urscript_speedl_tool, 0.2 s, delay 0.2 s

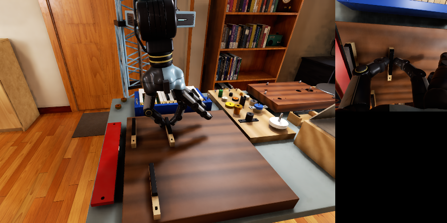R 2 303 463, 10 99 2, 98 -10 17, 9, tips 0 -17 176, 30 124 157, 0 16 178, -30 121 160. Camera 337, 1 51 86, 100 -1 0

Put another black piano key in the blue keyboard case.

speedl(in_tool([0.001, 0.004, 0.004, 0.00, 0.00, 0.00]), a=5)
rq_move(255)
set_thumb([0.000, 0.045, -0.022])
set_index([0.000, -0.034, 0.028])
set_middle([0.000, -0.068, -0.031])
set_ring([0.000, -0.024, 0.023])
